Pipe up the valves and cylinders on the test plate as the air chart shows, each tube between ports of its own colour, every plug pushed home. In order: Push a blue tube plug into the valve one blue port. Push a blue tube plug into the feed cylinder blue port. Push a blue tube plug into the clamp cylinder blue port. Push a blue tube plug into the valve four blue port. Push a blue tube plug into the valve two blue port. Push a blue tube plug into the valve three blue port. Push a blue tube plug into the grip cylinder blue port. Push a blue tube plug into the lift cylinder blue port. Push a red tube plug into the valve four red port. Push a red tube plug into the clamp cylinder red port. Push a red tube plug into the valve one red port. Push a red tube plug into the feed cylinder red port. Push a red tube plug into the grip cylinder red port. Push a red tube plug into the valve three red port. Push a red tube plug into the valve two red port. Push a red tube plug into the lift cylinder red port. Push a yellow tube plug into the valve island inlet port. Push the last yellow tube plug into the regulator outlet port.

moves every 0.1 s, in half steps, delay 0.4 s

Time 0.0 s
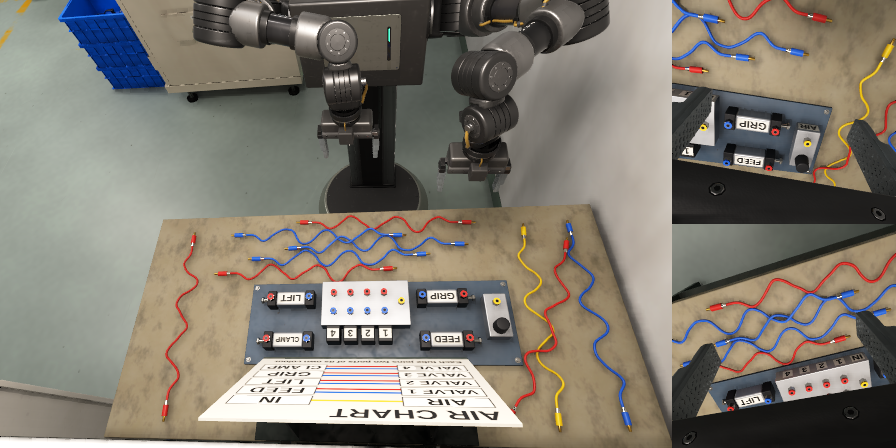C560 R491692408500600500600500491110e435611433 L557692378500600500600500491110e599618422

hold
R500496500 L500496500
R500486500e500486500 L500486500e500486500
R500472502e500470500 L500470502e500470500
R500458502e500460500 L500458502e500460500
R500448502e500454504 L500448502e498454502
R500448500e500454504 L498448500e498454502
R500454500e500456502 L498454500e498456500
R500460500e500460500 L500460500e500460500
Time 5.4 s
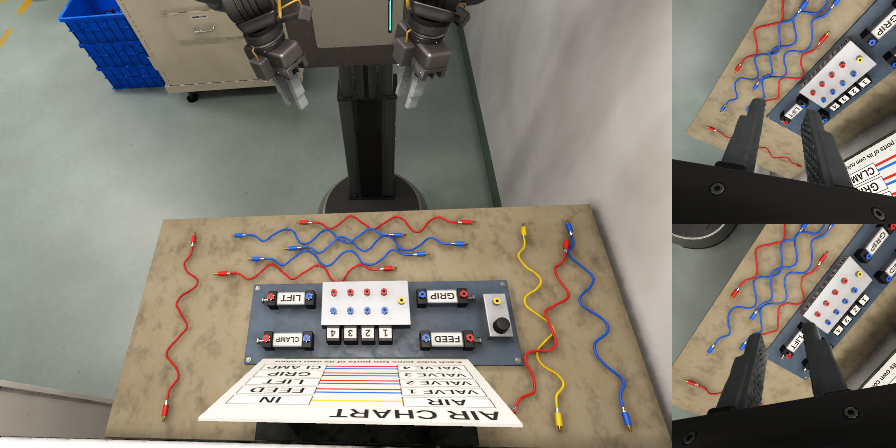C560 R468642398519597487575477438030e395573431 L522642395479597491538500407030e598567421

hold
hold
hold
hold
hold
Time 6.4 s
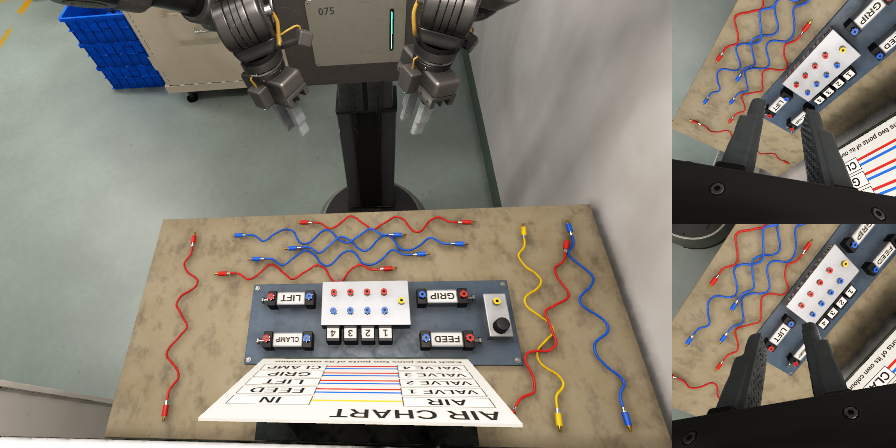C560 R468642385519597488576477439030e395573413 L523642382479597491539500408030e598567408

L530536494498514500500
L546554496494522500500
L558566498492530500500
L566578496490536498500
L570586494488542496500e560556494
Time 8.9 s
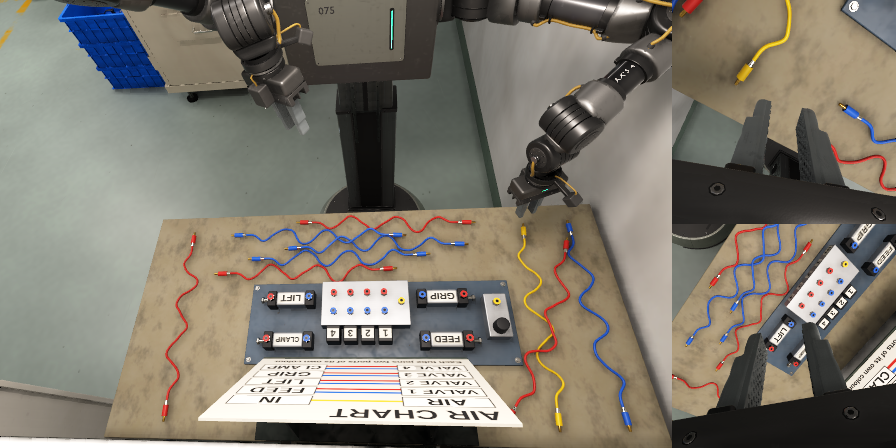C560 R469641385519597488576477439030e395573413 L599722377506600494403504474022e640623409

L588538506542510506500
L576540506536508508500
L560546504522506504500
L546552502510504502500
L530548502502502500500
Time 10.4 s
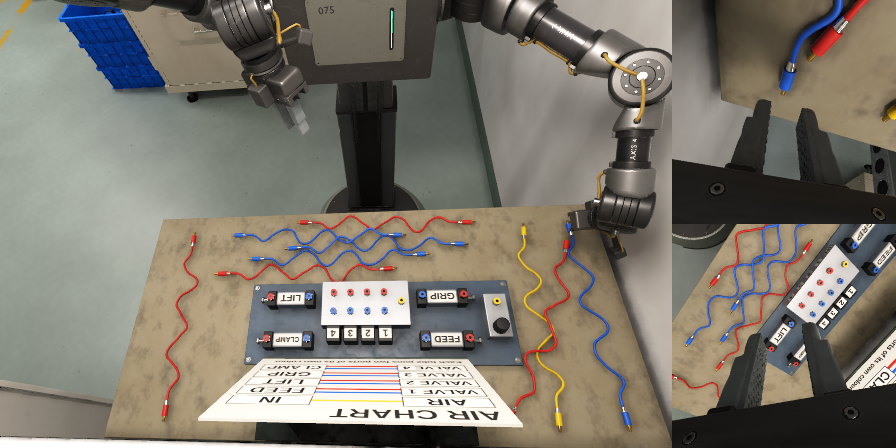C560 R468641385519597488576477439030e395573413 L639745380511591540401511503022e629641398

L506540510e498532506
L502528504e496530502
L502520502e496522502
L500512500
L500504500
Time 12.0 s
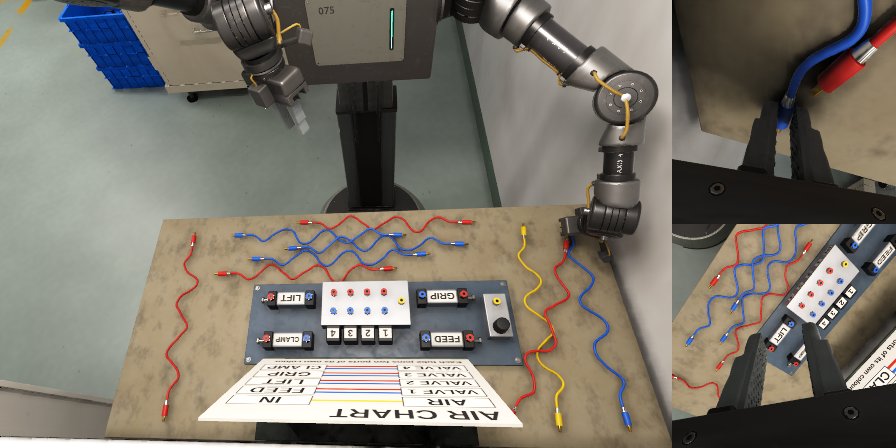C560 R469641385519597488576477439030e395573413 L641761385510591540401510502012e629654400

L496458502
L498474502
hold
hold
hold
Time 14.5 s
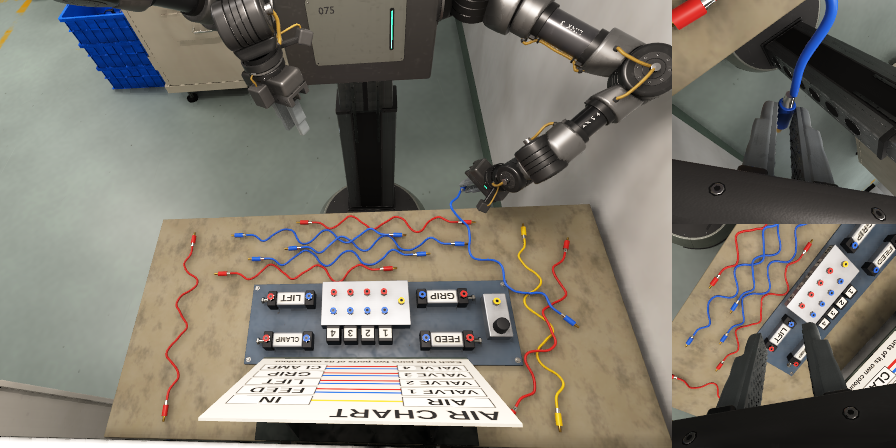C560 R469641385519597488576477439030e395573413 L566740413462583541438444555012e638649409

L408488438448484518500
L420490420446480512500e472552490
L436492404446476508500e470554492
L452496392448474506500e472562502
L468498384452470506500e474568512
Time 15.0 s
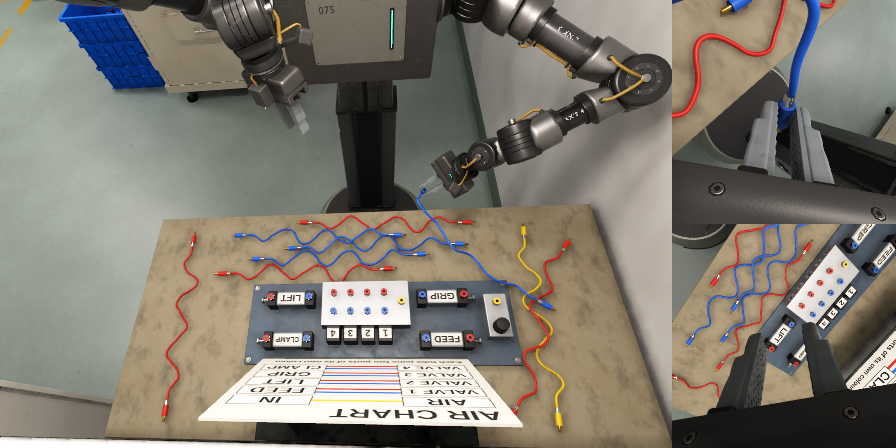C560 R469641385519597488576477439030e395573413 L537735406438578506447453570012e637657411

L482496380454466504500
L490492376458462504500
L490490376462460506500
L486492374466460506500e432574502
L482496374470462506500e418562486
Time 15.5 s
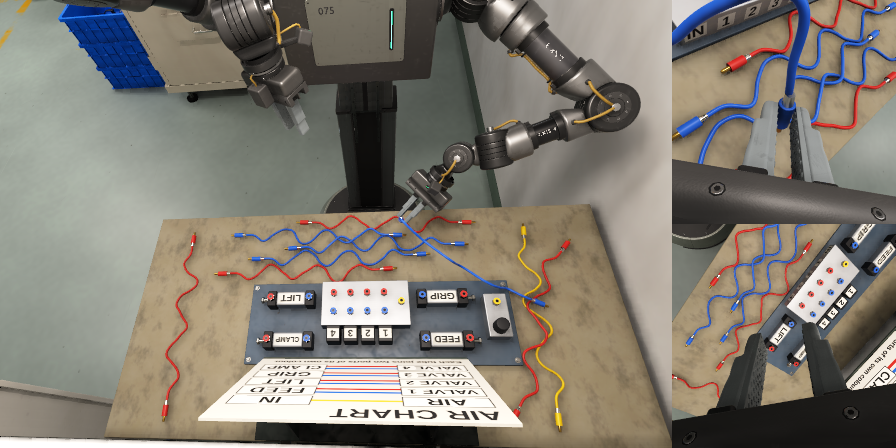C560 R468641385519597488576477439030e395573413 L521733381437566460435482573012e630671409

L470504384480474504500e416542472
L458516400490486502500
L458524418
L466532436
L478532456500498500500
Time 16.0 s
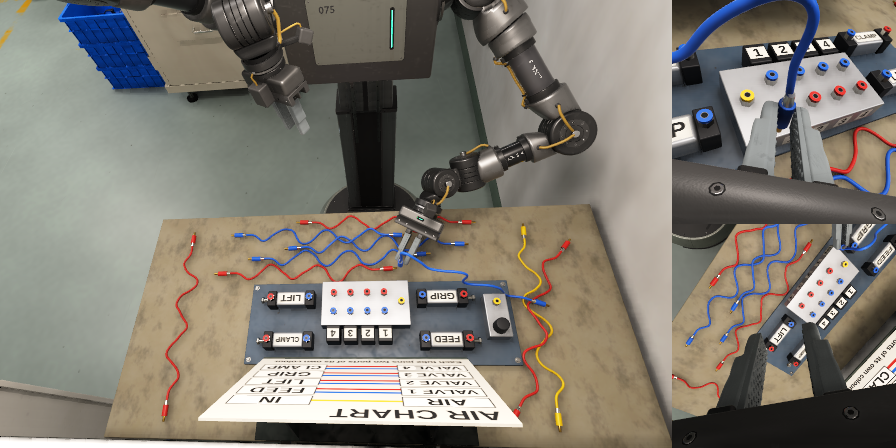C560 R469641386519597488576477439030e395573413 L518730348454544423414499551012e615689410

L486528472
L492518488
hold
L500502500
hold
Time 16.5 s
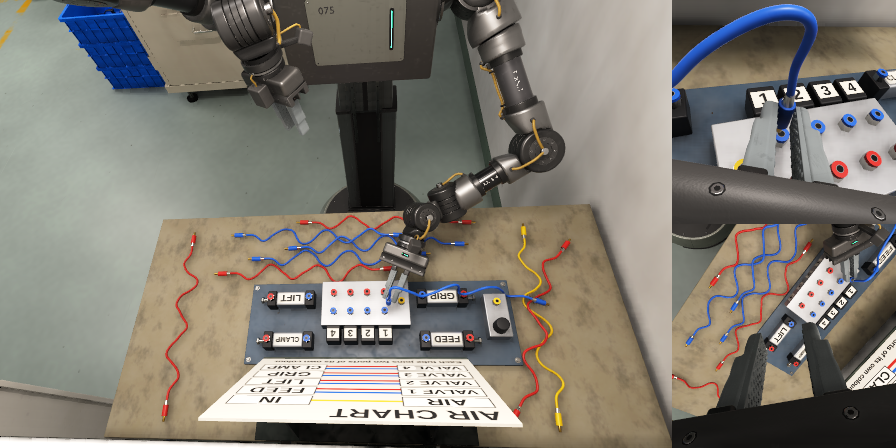C560 R468641385519597488576477439030e395573413 L509737328459540418411500545012e599693403

hold
hold
L498506504
L494512506
L494516504
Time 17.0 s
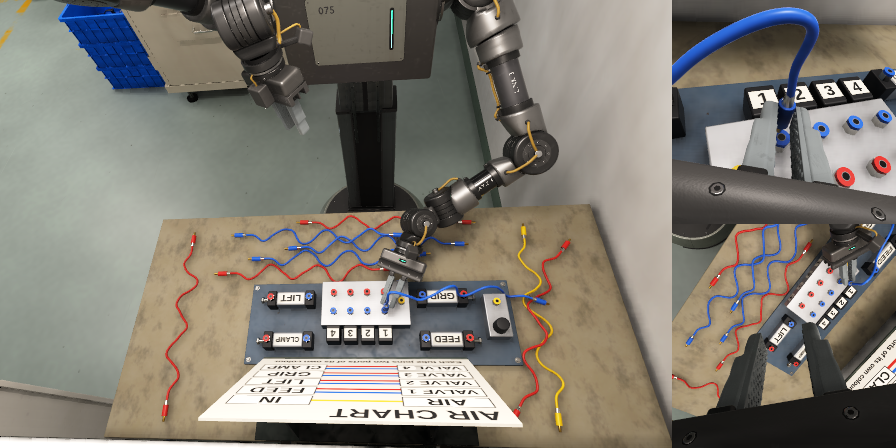C560 R469641385519597488576477439030e395573413 L508739327459540418411500545012e597694403

L496514498
L498514498
L500516498
L500518500
L502520500
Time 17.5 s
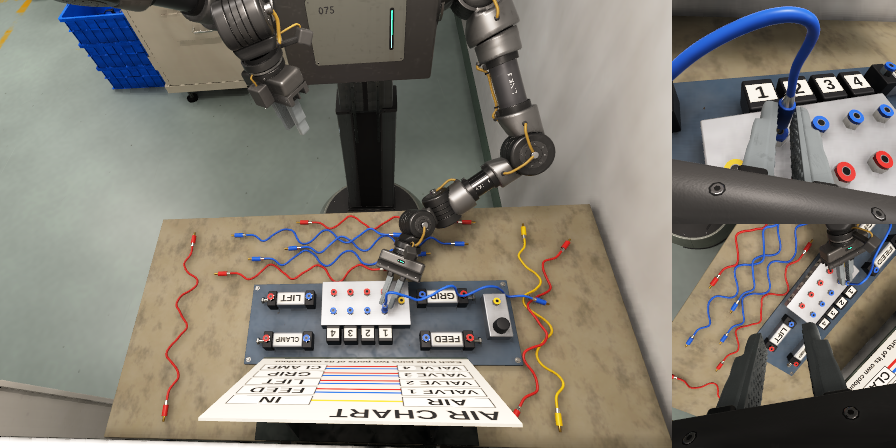C560 R468641385519597488576477439030e395573413 L507742327459540418411500545012e596695403

L502524500
L500526498
L500522498504500496500
L502518498
L502512498
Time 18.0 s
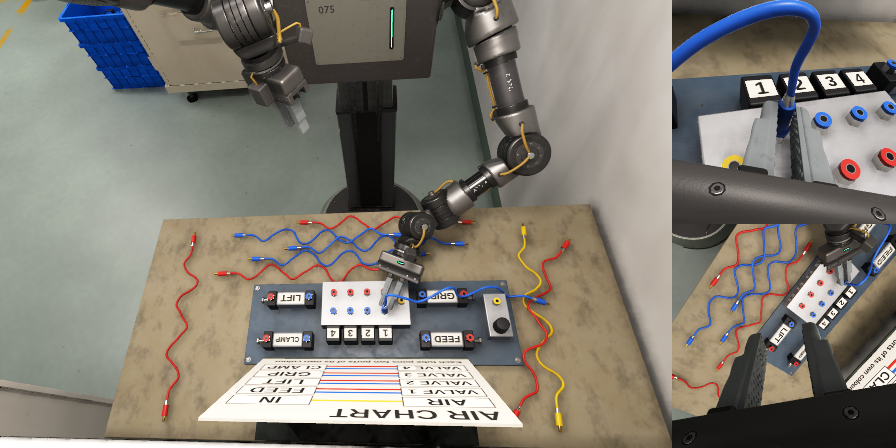C560 R469641386519597488576477439030e395573413 L507743327459539418410500545012e594696404

L502506498
L502502498
L502500496
hold
hold
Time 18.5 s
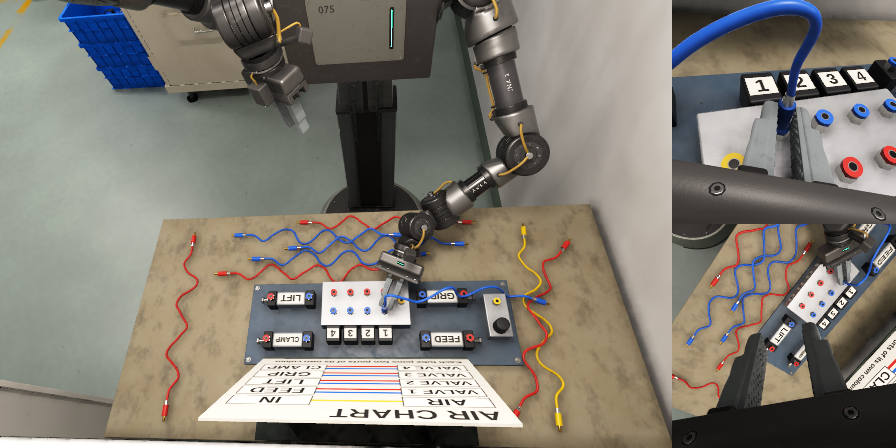C560 R468641386519597488576477439030e395573413 L507744327459539418410500545012e594697404

hold
hold
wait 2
L502504496
L502506496500500500518
L502508496
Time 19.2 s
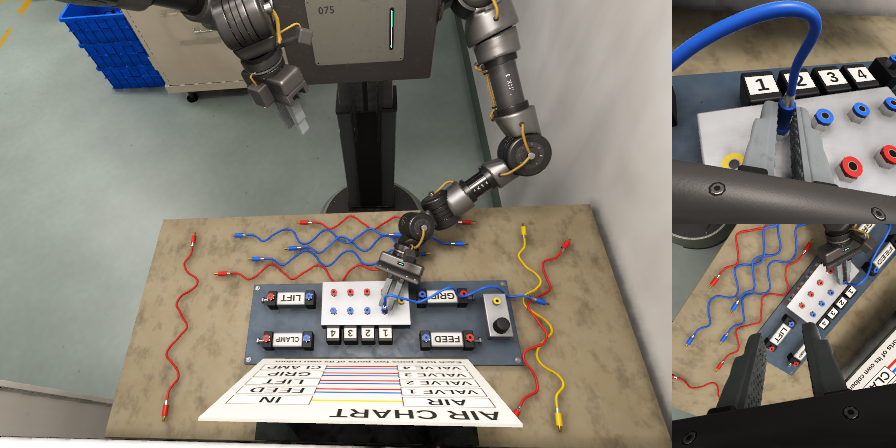C560 R468641386519597488576477439030e395573413 L507744327459540418411500545012e595696404

hold
hold
L502496504500500500492
L512488522
L522482544
L534480566
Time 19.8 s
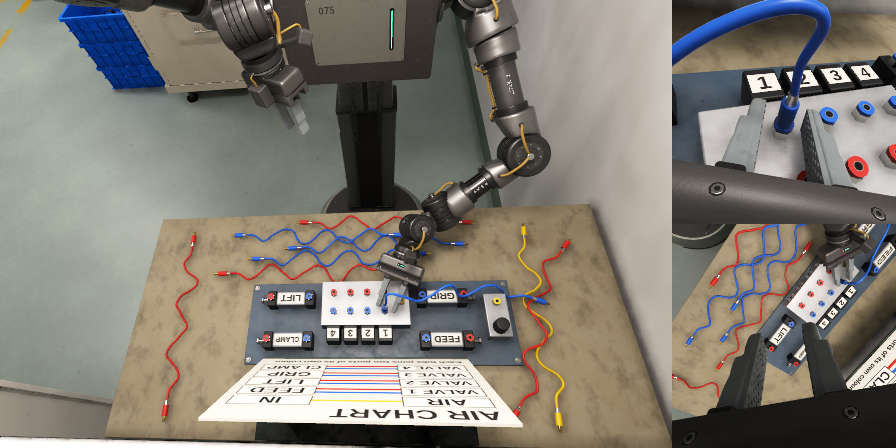C560 R469641385519597488576477439030e395573413 L507746327459541418411500545030e594696404

L546480584500500498500
L560478588500504494500
L572476576500512490500
L574482548500526478500e594430510
L572486518500540464500
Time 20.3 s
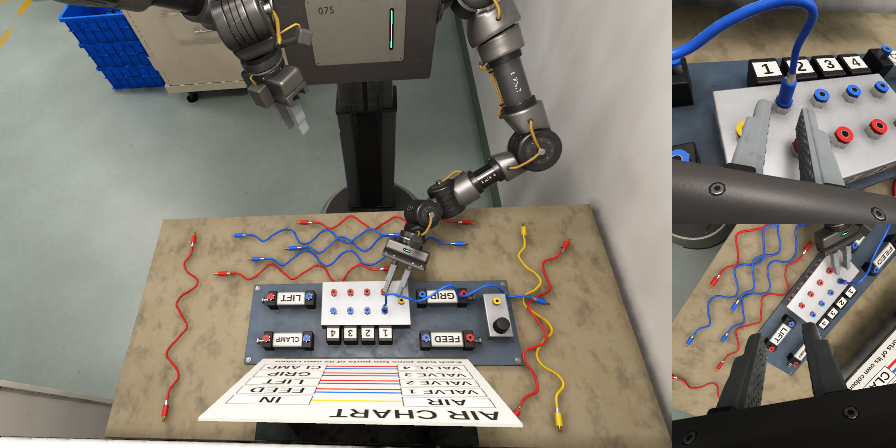C560 R468641385519597488576477439030e395573413 L513742338459541418411500545022e601696407

L566484500498544458500
L564480494498544456500
L562476496498542454500
L564470498498542452500
L566470500500540452500
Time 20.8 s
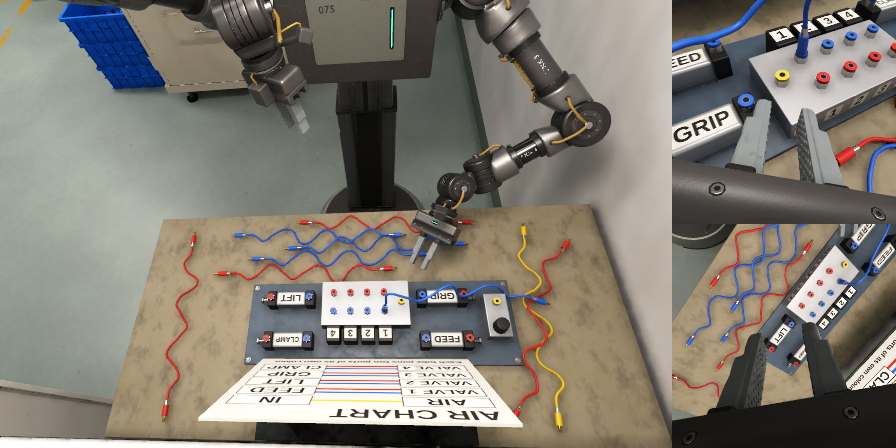C560 R469641386519597488576477439030e395573413 L531736351452550428424518563022e624683412

L570470498500538450500
L572474500504536450500
L578478500506534448500
L588484498510532448500e498426480
L598488496514528448500
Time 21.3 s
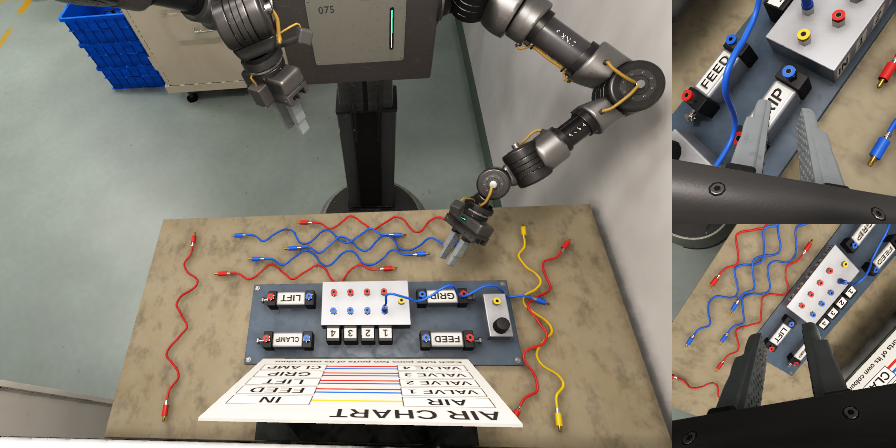C560 R469641386519597488576477439030e395573413 L548729351453569445465543583022e636659410

L604494496518524448500
L610500496522520448500
L612504490524514448500
L608506480524508450500
L596510458522502450500
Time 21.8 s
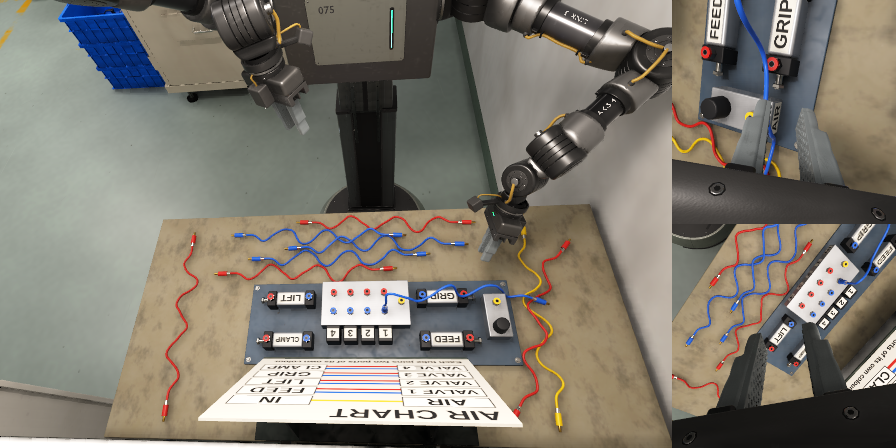C560 R468641385519597488576477439030e395573413 L570725351475589462511542590022e637640406

L582516436518496450500
L556532430512490452500
L536550436508486458500
L520564454504490472500
L510566474
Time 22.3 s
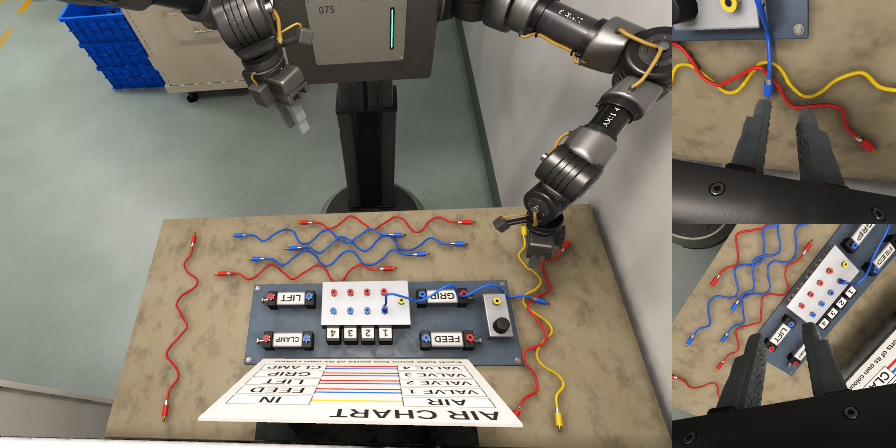C560 R469641386519597488576477439030e395573413 L597727345514597482532513594022e628632397

L506556490
L506538498498500498500
L502520498
L500506498
hold
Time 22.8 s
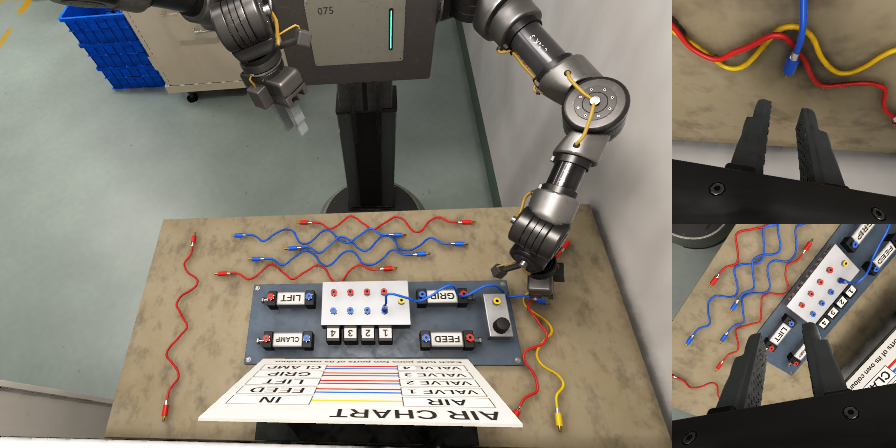C560 R468642385519597488576477439030e395573413 L604740333538592490527500596022e605642382

hold
L494506504500500504500
L486516506502500508500
L476528510504502514500
L470534510506502518500
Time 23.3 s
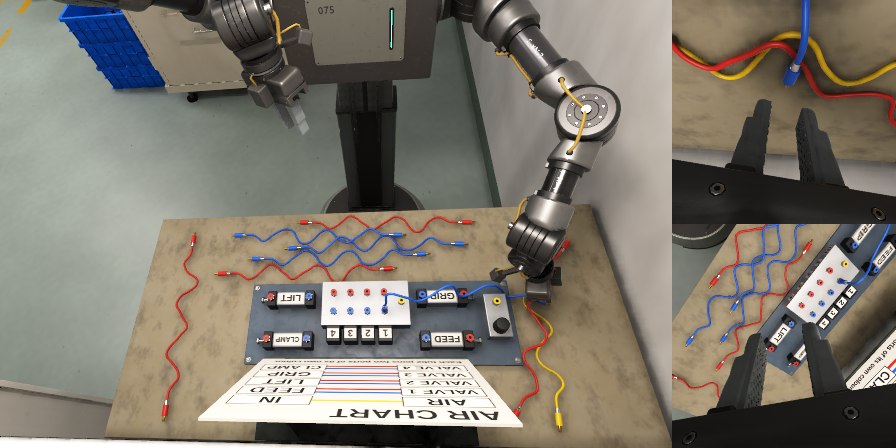C560 R468641385519597488576477439030e395573413 L605746332539591489527500596022e603646382

L470542512506502520500
L474548512506502520500
L496542506506502520500
L516532498506502520500
L532516492504502516500
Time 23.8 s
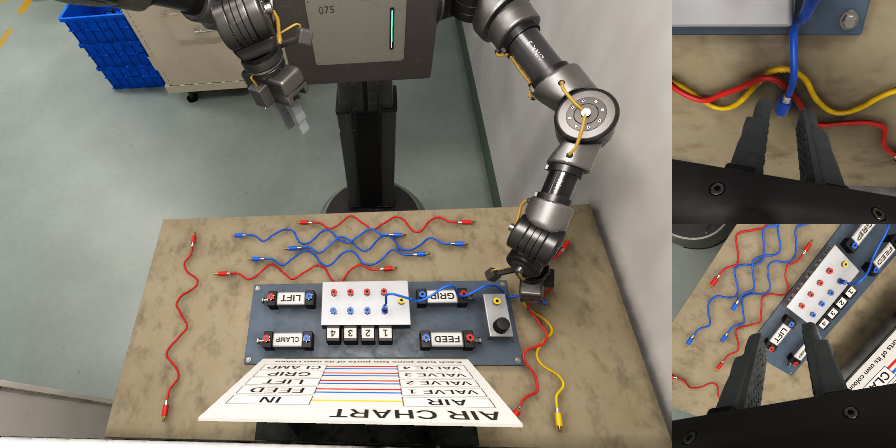C560 R469641385519597488576477439030e395573413 L600752334529595492528500596022e603649382

L536506490502502510500
L536500492500500506500
L528498494500500502500
L520498496
L512498496
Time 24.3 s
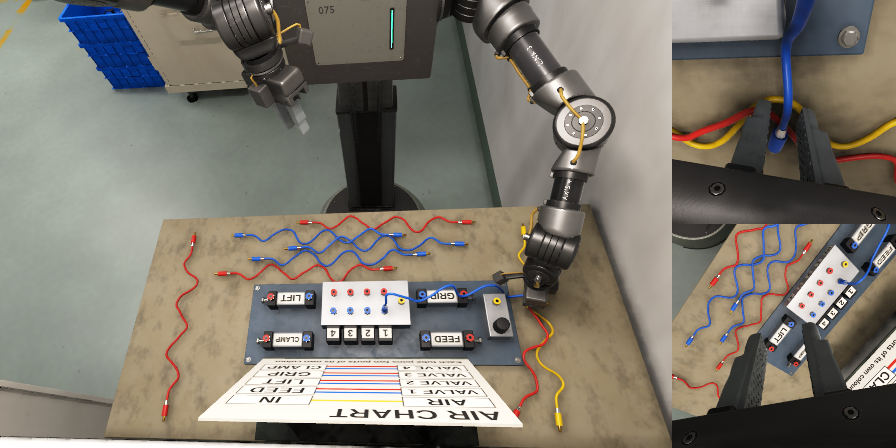C560 R469641385519597488576477439030e395573413 L602760334513599496529500596022e605655385

hold
hold
L500500500500500500478
hold
hold
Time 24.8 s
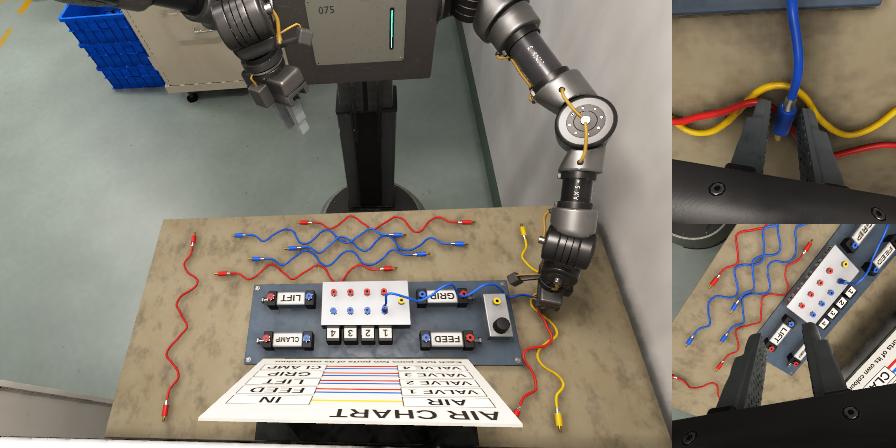C560 R469641385519597488576477439030e395573413 L608760333511599496530500595022e607655385

hold
L500498500
L500488500
L500474500
L500458502
L502450502
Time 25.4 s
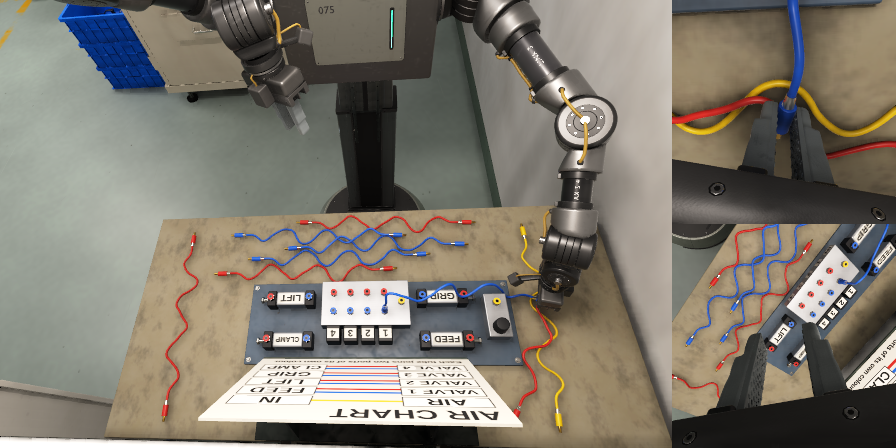C560 R469641385519597488576477439030e395573413 L608760333511599496530500595012e607655385

L500450500
L498460500
L498478500
hold
L500500500
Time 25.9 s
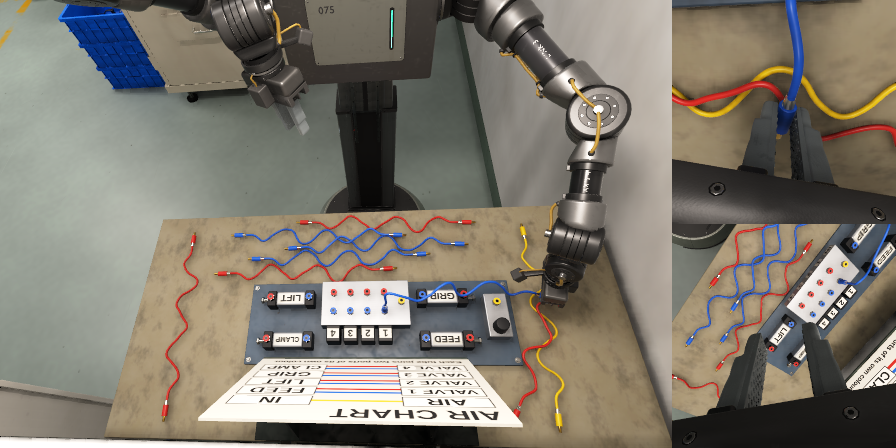C560 R469641385519597488576477439030e395573413 L608752333511599496530501595012e610649386

hold
hold
L496476502
L484452502498496502500
L454440508490488512500
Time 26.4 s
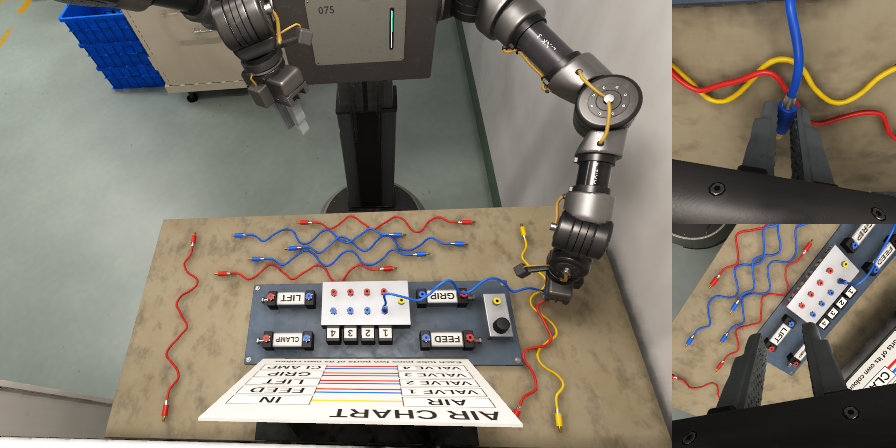C560 R468641385519597488576477439030e395573413 L608747333511599496530500595012e612646386

L424442516484480520500
L406456522480472528500
L402474524478466534500e552502538
L406490522476464540500e552520544
L412498518474462544500e552530548
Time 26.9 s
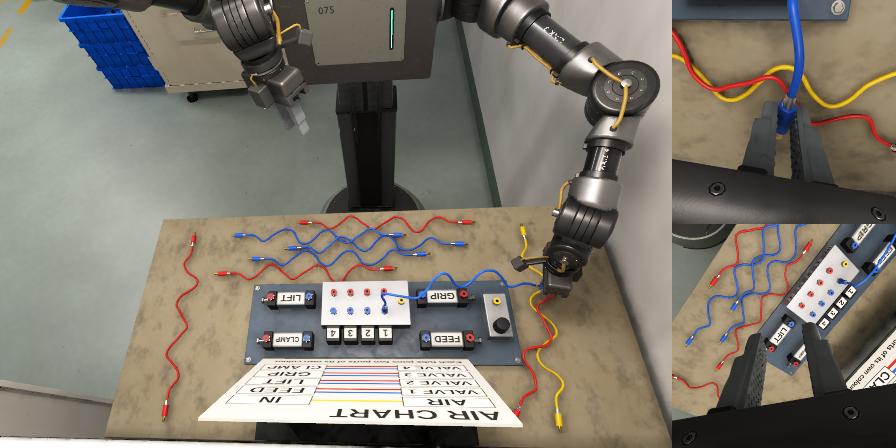C560 R468641385519597488576477439030e395573413 L603739334508599493526504597012e616641388

L424502514474460546500e548538550
L432502514478462546500e542548550
L434496514478462548500e538550552
L438496514478462548500
L444496512478462550500
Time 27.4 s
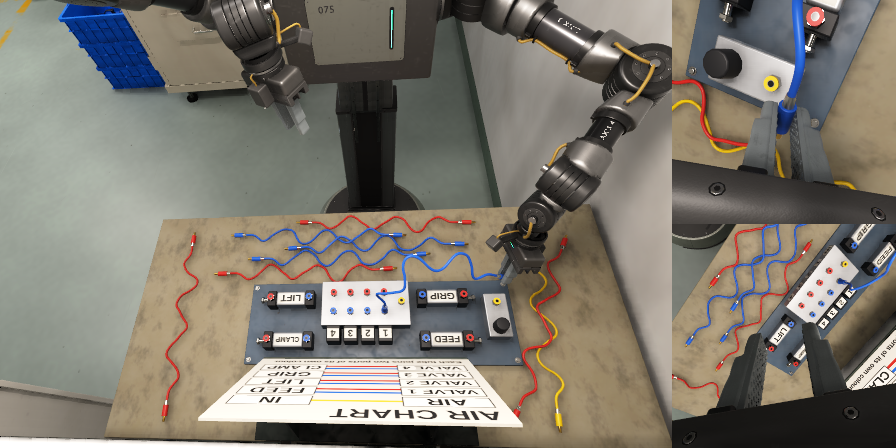C560 R468641385519597488576477439030e395573413 L577732339481593468486530595012e630642399

L446496508480462552500
L446492502480462552500
L446492494480464552500
L450492480480464552500
L456494464482468550500
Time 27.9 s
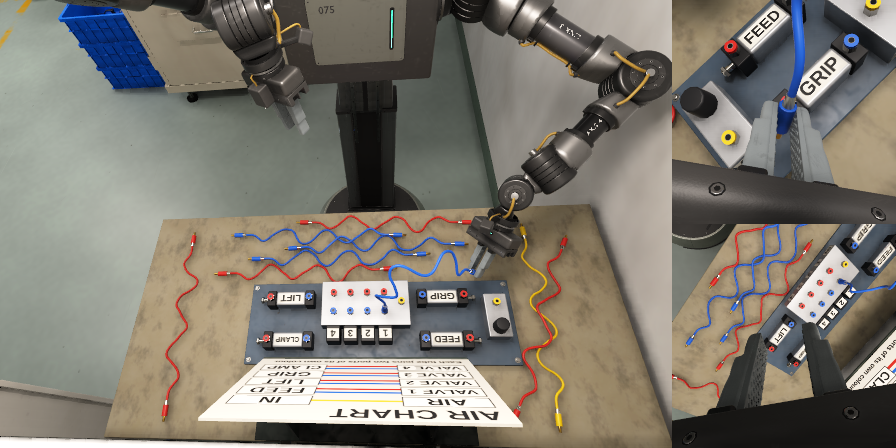C560 R468641385519597488576477439030e395573413 L560731342461571441442530575012e638655411

L456504438486476540500e442568482
L454514414490484526500e428552460
L446522402494492512500e420538446
L446526404498496502500
L454530414
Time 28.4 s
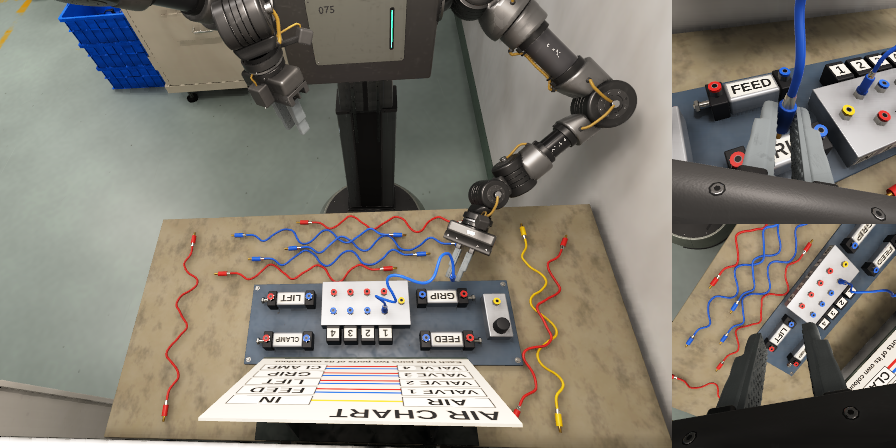C560 R469641386519597488576477439030e395573413 L547729337456541420414506550012e634675417

L466534430
L478532452
L486526470
L494516486
hold
